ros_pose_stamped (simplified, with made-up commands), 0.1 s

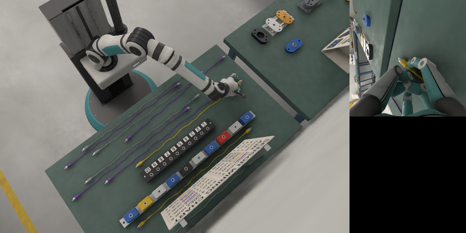R 632 475 15, -2 75 -67, -57 -56 -61, 21, tips 0 20 115, 12 -5 147, -15 -15 88, -9 11 146, -23 -8 146. Base. Camera 944 -186 1311, -27 21 -94, 62 78 -1
pose: {position: {x: 0.6317, y: 0.4751, z: 0.0150}, orientation: {x: -0.873, y: 0.267, z: 0.131, w: 0.387}}
gripper: {position: 0.0205}
thumb: {thumb_x: 0.0000, thumb_y: 0.0197, thumb_z: 0.1147}
index: {index_x: 0.0125, index_y: -0.0054, index_z: 0.1465}
middle: {middle_x: -0.0150, middle_y: -0.0151, middle_z: 0.0884}
ring: {ring_x: -0.0088, ring_y: 0.0106, ring_z: 0.1460}
little: {little_x: -0.0231, little_y: -0.0076, little_z: 0.1465}
base: {forward: 0.0000, left: 0.0000, turn_left: 0.000}

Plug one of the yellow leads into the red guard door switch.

pose: {position: {x: 0.6313, y: 0.4744, z: 0.0137}, orientation: {x: -0.873, y: 0.267, z: 0.131, w: 0.386}}
gripper: {position: 0.0265}
thumb: {thumb_x: 0.0000, thumb_y: 0.0284, thumb_z: 0.1002}
index: {index_x: 0.0154, index_y: -0.0026, index_z: 0.1465}
middle: {middle_x: -0.0126, middle_y: -0.0168, middle_z: 0.0939}
ring: {ring_x: -0.0077, ring_y: 0.0124, ring_z: 0.1479}
little: {little_x: -0.0228, little_y: -0.0075, little_z: 0.1463}
base: {forward: 0.0001, left: 0.0000, turn_left: 0.000}
